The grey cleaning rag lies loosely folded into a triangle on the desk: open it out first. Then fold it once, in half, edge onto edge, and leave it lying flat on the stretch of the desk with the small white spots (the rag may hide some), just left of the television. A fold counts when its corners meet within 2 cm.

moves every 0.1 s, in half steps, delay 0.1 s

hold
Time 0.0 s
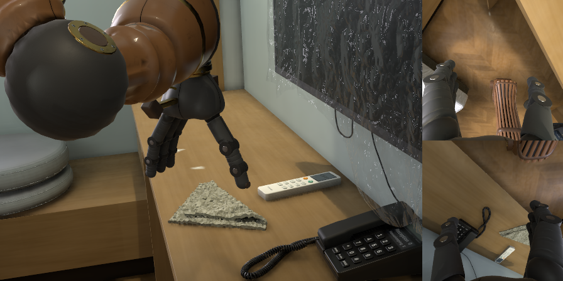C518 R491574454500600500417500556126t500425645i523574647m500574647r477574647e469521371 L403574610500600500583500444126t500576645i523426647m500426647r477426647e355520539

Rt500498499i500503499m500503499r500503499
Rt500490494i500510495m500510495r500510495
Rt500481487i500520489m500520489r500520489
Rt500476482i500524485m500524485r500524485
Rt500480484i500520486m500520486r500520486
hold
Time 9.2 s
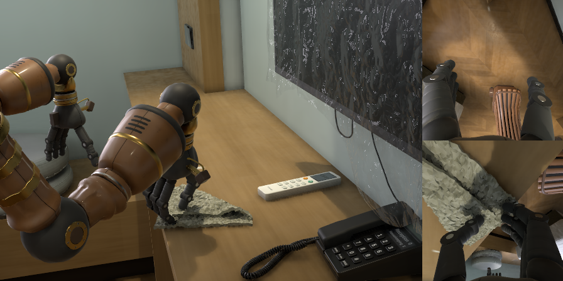C518 R474620524485598516427500432039t500470645i523531647m500527647r477527647e436591447 L403620610500600500583500444126t500576645i523426647m500426647r477426647e355566539

R522506518t500454492i500550490m500529500r500529500
R522504520t500452488i500549485m500527500r500527500
R522500520t500458485i500537485m500524499r500524499
R522500520t500484497i500505501m500519498
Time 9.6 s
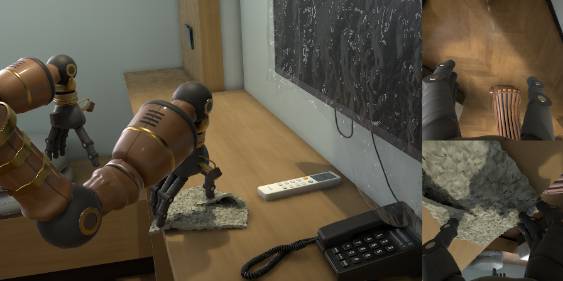C518 R479621529485597516427500432122t500421638i523588636m500560648r477560647e441588451 L403620610500600500583500444126t500576645i523426647m500426647r477426647e355566539

R515500513t500507507i500486510m500515497r500511498
R507498507i500480513m500507499r500506499
Rt500512508i500486508m500502500
Rt500507504i500492504
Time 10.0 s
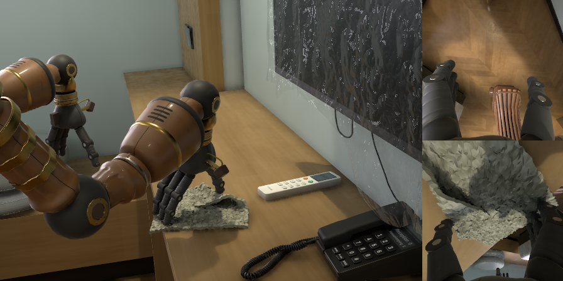C518 R482621531485597516427500432126t500418641i523581643m500577645r477575646e444586453 L403620610500600500583500444126t500576645i523426647m500426647r477426647e355566539

hold
Rt500502501i500497501m500497501
R502502502t500502501m500497501
R511510511500500500500t500495497i500504498m500504498r500506497
R518518522500500502500t500484490i500514492m500517491r500517491
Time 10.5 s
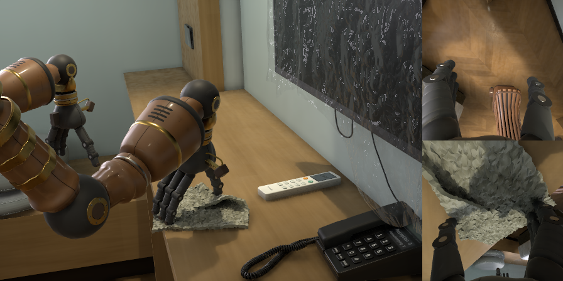C518 R482621531485597516427500432126t500423644i523579644m500575646r477575646e444585454 L403620610500600500583500444126t500576645i523426647m500426647r477426647e355566539

R518520524t500478484i500517489m500523486r500523486
R515518517t500481485i500514490m500521485r500519487
R507510509i500509492m500516486
R502500502i500505495m500507494
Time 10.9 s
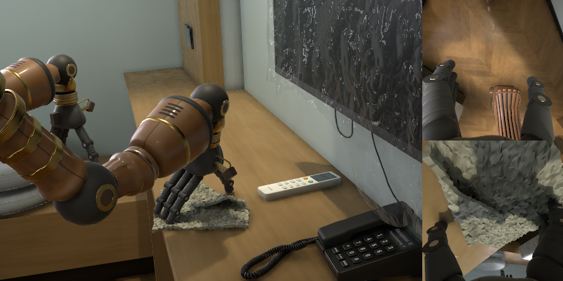C518 R486625536483597515427498432126t500406633i523598632m500595635r477595634e447582457 L403620610500600500583500444126t500576645i523426647m500426647r477426647e355566539

R500486500m500501499
R500470500
R500450500i500501499
R500438500
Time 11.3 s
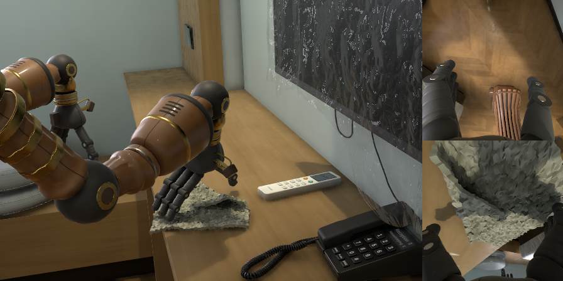C518 R486622536484597516427499432126t500400627i523600630m500599631r477600630e447582458 L403620610500600500583500444126t500576645i523426647m500426647r477426647e355566539

R500442500i500501500
R500454498i500501500
R500474498i500499500
R500490500
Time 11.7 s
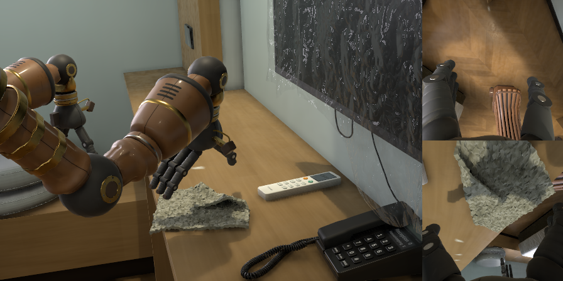C518 R486610536484597516427499432126t500400627i523601630m500599631r477600630e449580459 L403620610500600500583500444126t500576645i523426647m500426647r477426647e355566539

Ri500499500
hold
Rt500503503i500495503m500495503r500495503
R498502496t500511509i500487508m500487508r500487508
R497504492t500511509i500487508m500487508r500487508
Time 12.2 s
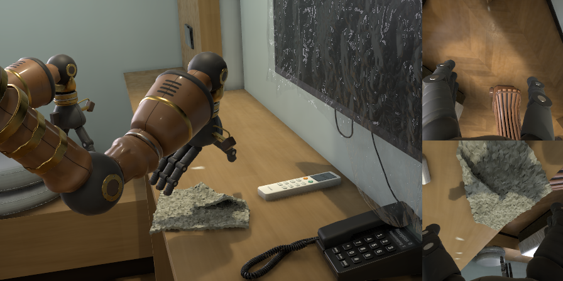C518 R486609536484597516427499432126t500400627i523598632m500598631r477599631e449579460 L403620610500600500583500444126t500576645i523426647m500426647r477426647e355566539

R497508488498502500500t500511509i500489508m500489508r500488508
R495510486498502502500t500510508i500488508m500488508r500488508
R495510484t500510507i500489507m500488507r500488507
R496510482t500512507i500487505m500487506r500488506
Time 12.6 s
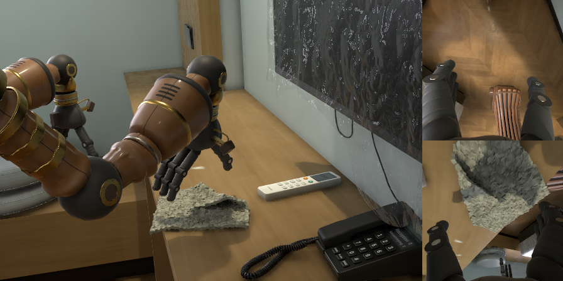C518 R485611534483597515426498433126t500411637i523584641m500584641r477584640e448581458 L403620610500600500583500444126t500576645i523426647m500426647r477426647e355566539

R497508486t500513506i500487503m500488503r500488504
R497506490t500511504i500489501m500490502r500490502
Ri500487501m500487501r500487501
Rt500505501i500488500m500488500r500488500
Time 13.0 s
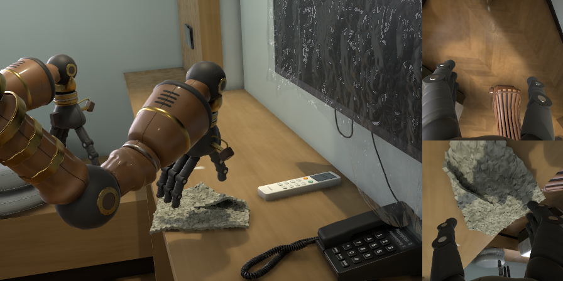C518 R484612531483597515426498433126t500424644i523567647m500569647r477570646e448583455 L403620610500600500583500444126t500576645i523426647m500426647r477426647e355566539

Rt500505501i500488500m500489500r500488500
Rt500511500i500489500m500489500r500489500
Rt500511500i500488500m500488500r500488500
Rt500511500i500488500m500488500r500488500
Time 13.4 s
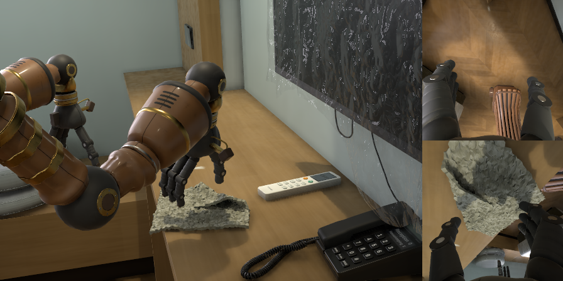C518 R484613530483597515426498433106t500431645i523553647m500555647r477555647e448583455 L403620610500600500583500444126t500576645i523426647m500426647r477426647e355566539

Rt500510500i500488500m500489500r500488500
Rt500510500i500488500m500488500r500488500
Rt500511500i500488500m500488500r500488500
Rt500512500i500488500m500488500r500488500
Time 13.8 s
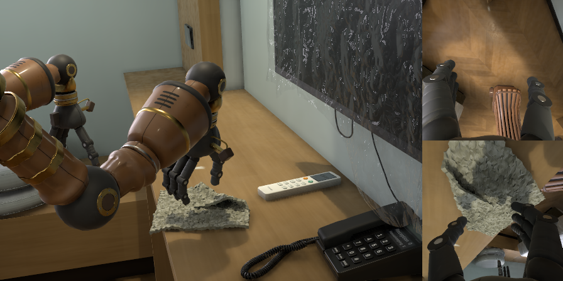C518 R484613530483597515426498433081t500443645i523540647m500542647r477541647e448583455 L403620610500600500583500444126t500576645i523426647m500426647r477426647e355566539

Rt500512500i500488500m500488500r500488500
Rt500512500i500488500m500488500r500488500
Rt500511500i500494500m500489500r500493500
Rt500511500i500495500m500494500r500495500
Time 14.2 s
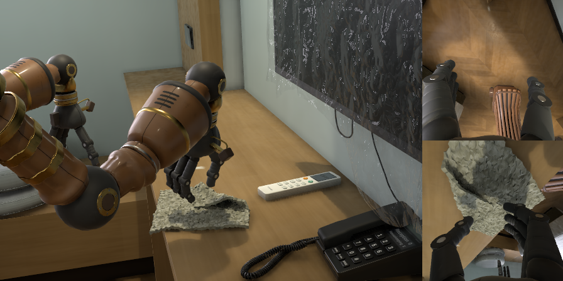C518 R484613530483597515426498433054t500456646i523526647m500528647r477528647e448583455 L403620610500600500583500444126t500576645i523426647m500426647r477426647e355566539

Rt500512500m500496500r500496500
Rt500512500
Rt500513500
Rt500506498i500496499m500497499r500496499
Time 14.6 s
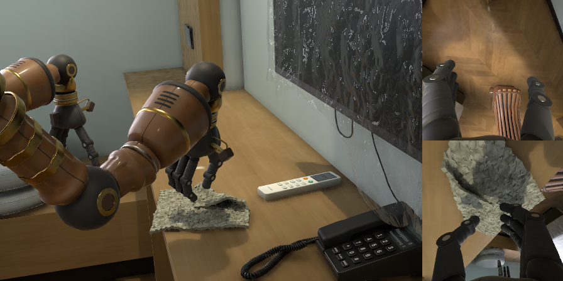C518 R484613530483597515426498433035t500468646i523521647m500521647r477522647e448583455 L403620610500600500583500444126t500576645i523426647m500426647r477426647e355566539

Rt500504499i500499500m500500499r500499500
Rt500503500m500501500
Rt500503500i500501500m500501500r500501500
Ri500501500
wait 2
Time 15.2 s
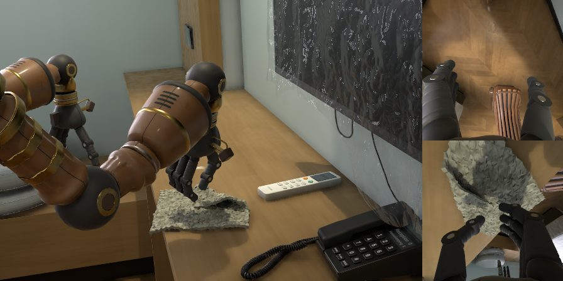C518 R484613530483597515426498433026t500477645i523520647m500520646r477520646e448583455 L403620610500600500583500444126t500576645i523426647m500426647r477426647e355566539

R500508500
R500518500
R500528498
R500532500
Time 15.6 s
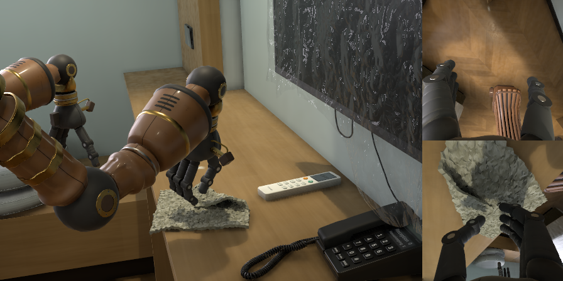C518 R484615530483597515426498433025t500477645i523520647m500520646r477521646e447583455 L403620610500600500583500444126t500576645i523426647m500426647r477426647e355566539

R500530500
R500522500
R498510498
hold
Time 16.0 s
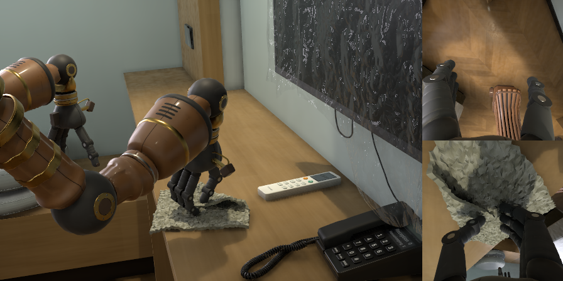C518 R485620531483597515426498433025t500478645i523521646m500520646r477521646e446584454 L403620610500600500583500444126t500576645i523426647m500426647r477426647e355566539

hold
Ri500501501
R502504500t500495500i500506501m500505500r500505500
R511504509t500485500i500517500m500513500r500513500
R522506520t500473499i500528499m500521500r500521500
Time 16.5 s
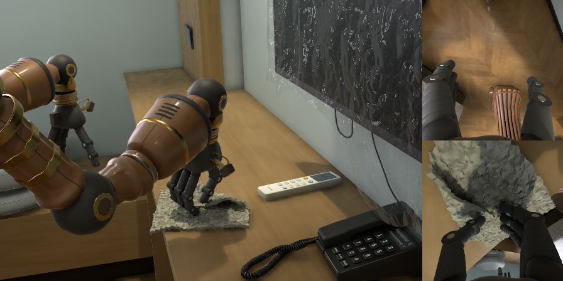C518 R485621531483597515426498433028t500476645i523522646m500522646r477523646e446584454 L403620610500600500583500444126t500576645i523426647m500426647r477426647e355566539

R526506522t500463498i500538498m500526500r500526500
R524504520t500455494i500543495m500528500r500528500
R522504520502502498500t500452490i500544493m500527500r500524500
R522504520t500456487i500543489m500528499r500523500
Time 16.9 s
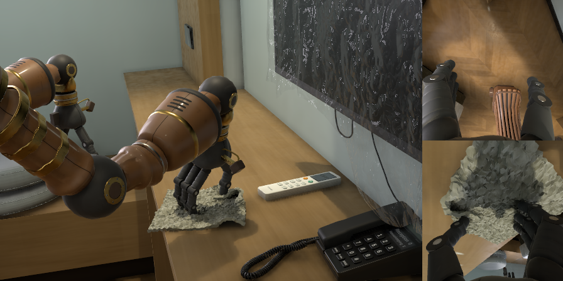C518 R490621536483597515426498433094t500440643i523559645m500552647r477552647e450580458 L403620610500600500583500444126t500576645i523426647m500426647r477426647e355566539

R524502520t500468486i500537483m500525495r500522496
R522502520t500489496i500514494r500518496
R515502513t500508506i500492505r500512496
R505500507t500511508i500484510
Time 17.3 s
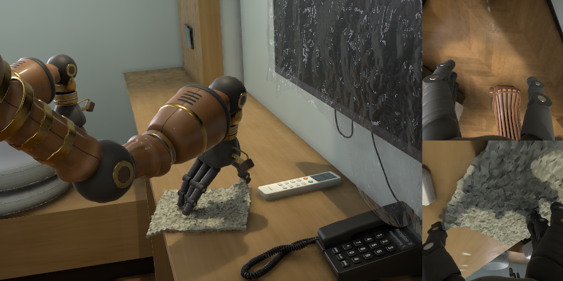C518 R495622540484597516426498433126t500406633i523598632m500579643r477577644e453575462 L403620610500600500583500444126t500576645i523426647m500426647r477426647e355566539

Ri500486508
R500498500t500504503i500492504m500501500
Ri500495502
Ri500495502
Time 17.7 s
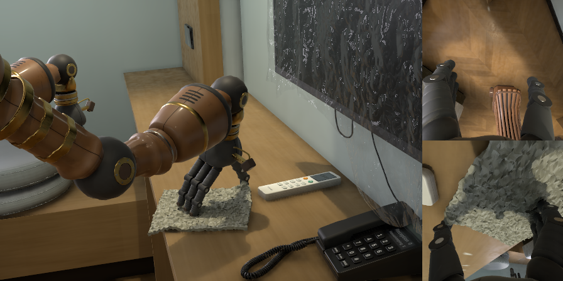C518 R495622540484597516426499433126t500416640i523584641m500581642r477581643e454574462 L403620610500600500583500444126t500576645i523426647m500426647r477426647e355566539

Ri500495502
hold
R500496500i500496502
R500482500
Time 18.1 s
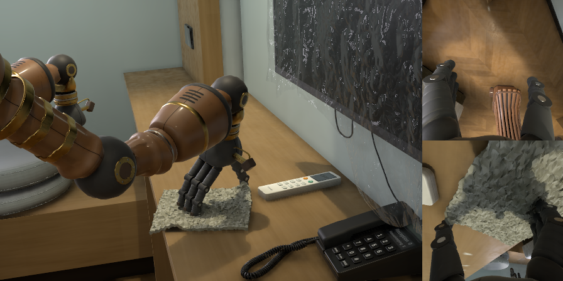C518 R495622540484597516426498433126t500417641i523582642m500581642r477581643e454574463 L403620610500600500583500444126t500576645i523426647m500426647r477426647e355566539

R500466500i500497502 L502500498
R500448498i500500501
R500438498i500502499
R500442500i500502499 L498498500
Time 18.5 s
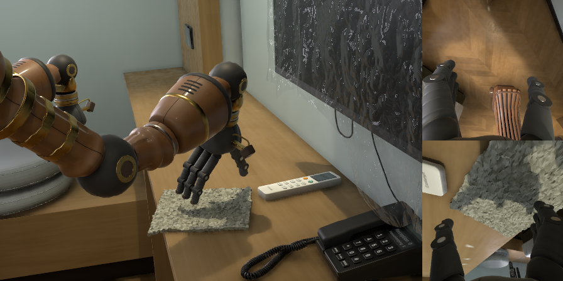C518 R495613540484597516426499433126t500417641i523579644m500581642r477581643e455574463 L403620610500600500583500444126t500576645i523426647m500426647r477426647e355566539

R500458500
R500478500
hold
hold
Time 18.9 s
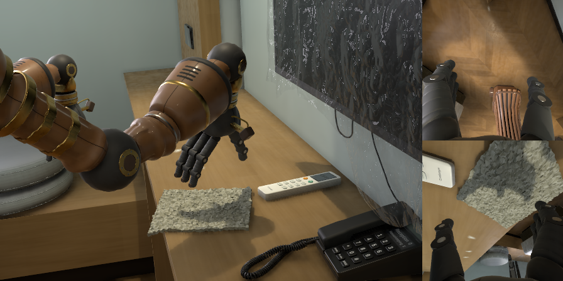C518 R496606540484597516426499433126t500417641i523580643m500581642r477581643e456572464 L403620610500600500583500444126t500576645i523426647m500426647r477426647e355566539

hold
Rt500501500i500503499m500499500r500502499
Rt500503502i500508496m500497502r500509496
Rt500505503i500513493m500495503r500515492
Rt500506504i500517489m500494504r500518489
Ri500512492m500495503
